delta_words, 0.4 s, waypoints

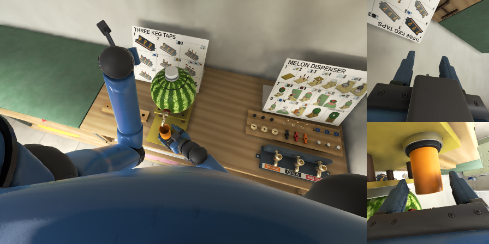R -77 763 278, -61 51 61, -71 0 -71, 78. L -203 447 454, -20 64 74, -96 3 -28, 50. Base. Camera 864, 0 91 41, 100 0 0

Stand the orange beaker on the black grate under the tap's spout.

R right 39 up 18 near 38 tipaway 0 L right 0 B500500500
